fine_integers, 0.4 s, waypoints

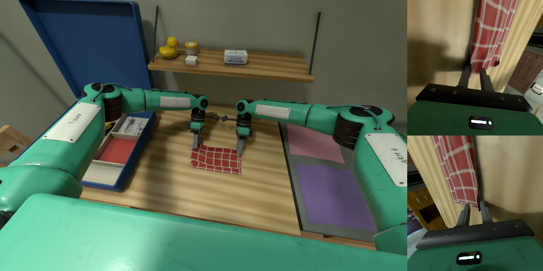R 550 -98 26, -59 0 -81, 81 0 -59, 25. L 550 114 27, -59 0 -81, -81 0 59, 24. Base. Head 9 52. Camera 132 12 646, 61 9 -79, 15 -99 0
55020,-9804,2638,-18639,-18570,6000,2455,54993,11433,2706,18587,-18603,-5992,2447,0,0,0,1517,8995

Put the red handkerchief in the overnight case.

56483,-9870,5194,-18715,-18672,5874,3212,56524,11565,5247,18675,-18710,-5907,3352,-1,0,0,1490,8991
